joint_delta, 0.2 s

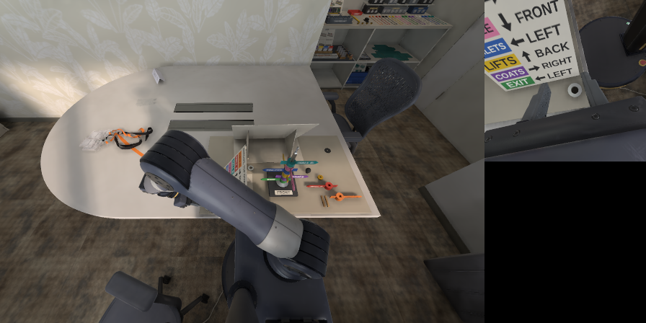R joints -66 61 75 -17 81 -19, 278 330 126, 3 -64 -77, -100 -6 0, 50. Torso joints 545. Base. Head 0 56. Camera 11 155 818, 56 0 -83, 0 -100 0

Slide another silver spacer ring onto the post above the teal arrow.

R497543482502474511500 B500500500
